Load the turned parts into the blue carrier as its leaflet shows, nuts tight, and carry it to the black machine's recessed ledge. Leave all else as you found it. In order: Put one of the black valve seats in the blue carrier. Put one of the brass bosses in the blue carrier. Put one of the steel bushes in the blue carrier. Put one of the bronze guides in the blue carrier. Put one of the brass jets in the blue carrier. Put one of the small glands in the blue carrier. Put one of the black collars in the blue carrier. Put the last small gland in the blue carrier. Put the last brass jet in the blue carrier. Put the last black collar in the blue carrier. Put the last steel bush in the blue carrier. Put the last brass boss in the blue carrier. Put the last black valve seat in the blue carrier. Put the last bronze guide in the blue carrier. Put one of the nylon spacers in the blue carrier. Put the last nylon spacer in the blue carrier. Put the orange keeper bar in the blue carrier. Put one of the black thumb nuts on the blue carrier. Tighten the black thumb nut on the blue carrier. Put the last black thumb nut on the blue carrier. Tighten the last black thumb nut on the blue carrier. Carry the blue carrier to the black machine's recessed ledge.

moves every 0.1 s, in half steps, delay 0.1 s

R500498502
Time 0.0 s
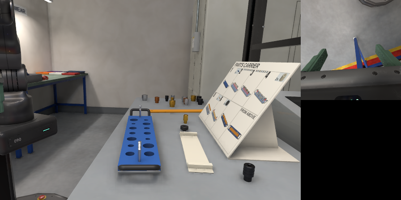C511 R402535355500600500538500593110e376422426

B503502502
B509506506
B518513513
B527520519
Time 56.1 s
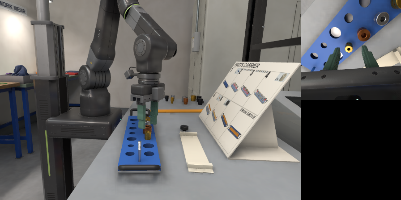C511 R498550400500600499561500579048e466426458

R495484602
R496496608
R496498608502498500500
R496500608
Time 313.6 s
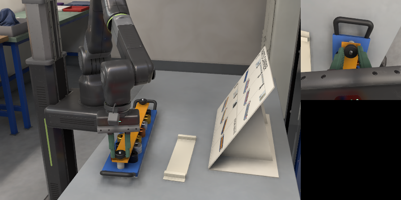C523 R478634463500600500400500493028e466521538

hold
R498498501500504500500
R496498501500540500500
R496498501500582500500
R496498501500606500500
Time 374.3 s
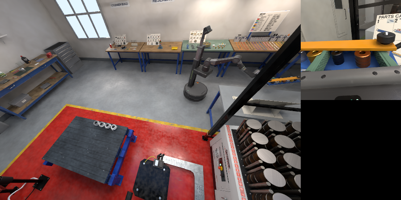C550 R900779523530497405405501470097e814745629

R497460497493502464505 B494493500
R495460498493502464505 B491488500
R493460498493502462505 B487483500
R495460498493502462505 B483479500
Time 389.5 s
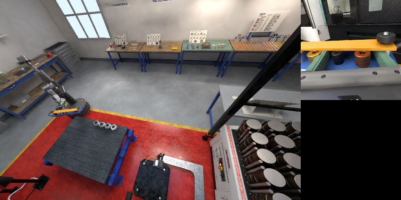C550 R123780450531497405405500469097e034745555

R495460498495502463505 B502496500
R495458498493502464505 B503496500
R497458499493502462505 B503495500
R499462498493500462505 B504495500
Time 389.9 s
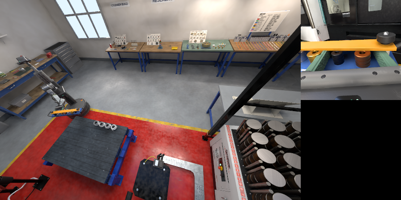C550 R122779448531497405405500469097e034744553

R497462499493500464505 B505494500
R497462497495502463505 B505493500
R497460497495502463505 B505493500
R497458497493502464505 B505493500
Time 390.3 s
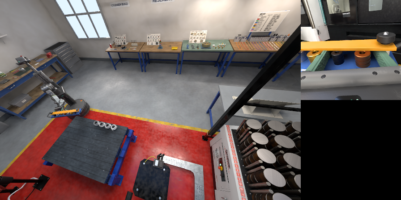C550 R121780444531497405405501469097e033744550

R497458499493502464505 B506492500
R497462499494502462505 B506491500
R497462499494502462505 B506491500
R497460499493502464505 B506491500
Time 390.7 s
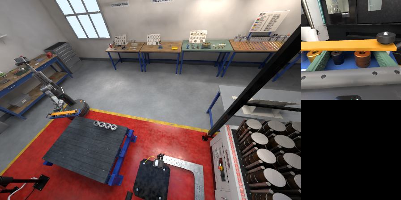C550 R120780440531497405405501469097e032745546

R497460499493500464505 B506492500
R497460499493500464505 B507492500
R497460499493502464505 B507491500
R499460496493502464505 B506491501
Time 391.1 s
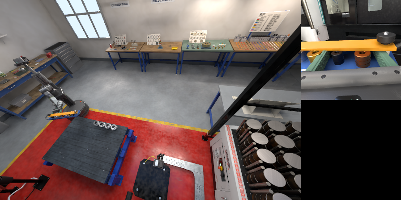C550 R119779436532497405405500468097e031744541

R497462497495502463505 B505492500
R498460501495502463505 B506492500
R498458501493502462505 B506492500
R499460498493500462505 B505493500
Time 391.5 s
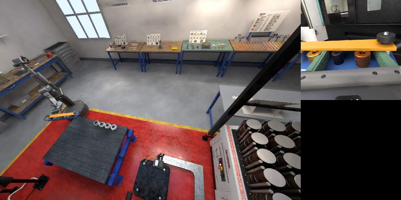C550 R118779432531497405405500469097e030744537

R497462497493500464505 B504494500
R496460499493502464505 B504494500
R497460499495502463505 B504495500
R497460499495502463505 B504496500
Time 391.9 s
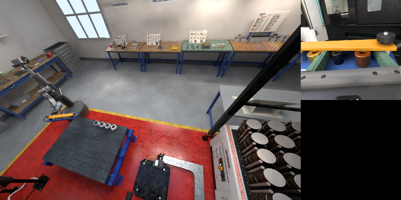C550 R118779429532497405405500468097e029744534

R497460499493502464505 B503496500
R499460498493502464505 B502497500
R497460499493502462505 B501498500
R497460499493502462505 B501499500
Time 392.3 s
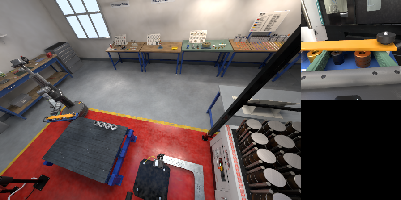C550 R117780426531497405405500469097e029745532

R498460501495500463505
R497462499495500463505 B500499500
R497460499493502464505 B501498500
R497460497493502464505 B501498500
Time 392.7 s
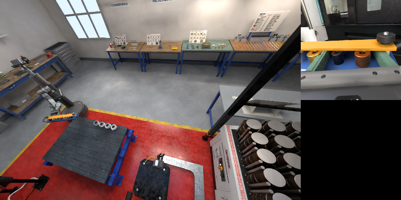C550 R117780426532497405405501468097e029744531

R499460496493502464505 B502497500
R497462499493502464505 B503496500
R497460499494502462505 B504496500
R497460497494500462505 B504495500
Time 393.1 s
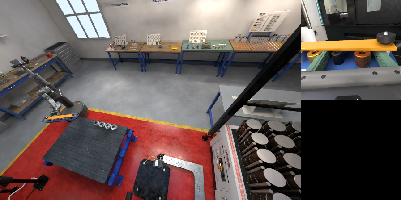C550 R117780425531497405405500469097e029745530

R497458499493500464505 B504494500
R497460499493502464505 B504493501
R497462497495502463505 B505493500
R497462497495502463505 B505493500
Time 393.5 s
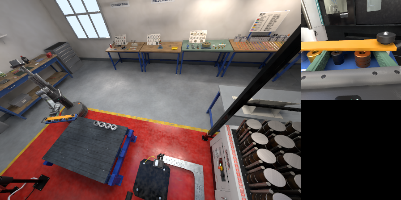C550 R116779422532497405405500468097e028744527

R497460497493502464505 B506492500
R497460499493502464505 B506492500
R497460499493502462505 B506492500
R497460499493502464505 B506491500
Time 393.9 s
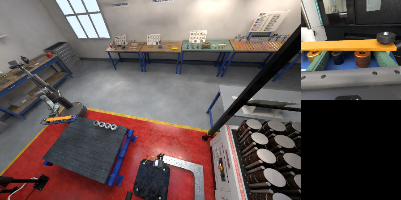C550 R115779418532497405405500468097e027744523

R497460499493502464505 B506491500
R497460497495500463505 B507491500
R497460499494500462505 B507491500
R499460498493502464505 B506491500
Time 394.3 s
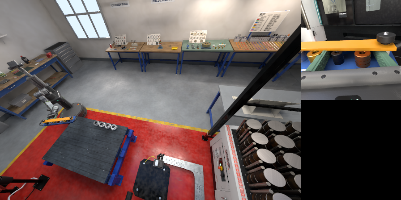C550 R114780413532497405405500468097e026744518

R497460499493502464505 B505492500
R497460499495502463505 B506493500
R497460499495502463505 B506493501
R499460498493502462505 B505493500
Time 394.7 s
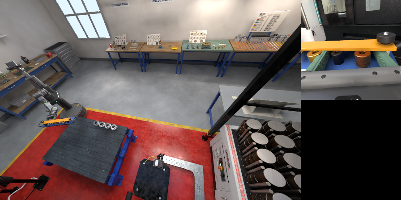C550 R113779409532498405405501468097e025744514

R497462499493500462505 B504493500
R496460499493500464505 B504494500
R497458499493502464505 B504495500
R499460498495502463505 B504495500
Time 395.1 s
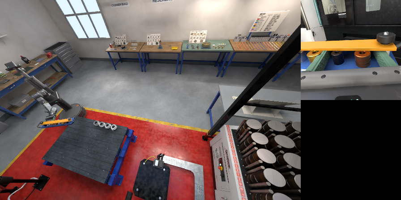C550 R112779406532497405405500468097e024744511

R499462498495502463505 B503496500
R497460499493502464505 B502497500
R497460499493502464505 B501498500
R498460501493500464505
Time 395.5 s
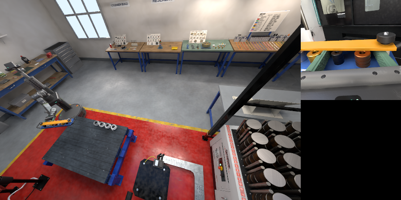C550 R112780403531497405405500469097e024745508

R497460499494500462505
R497460499494502462505 B501499500
R497458497493502464505
R497462497493502464505 B502498500
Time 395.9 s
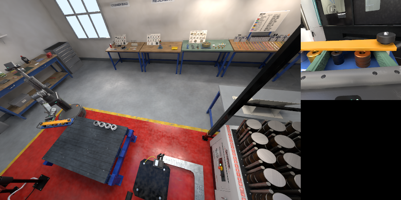C550 R112779403532497405405501468097e024744508

R497462499493502464505 B502497500
R497460499495502463505 B503496500
R497460497495502463505 B503495500
R497460497493502464505 B504495500
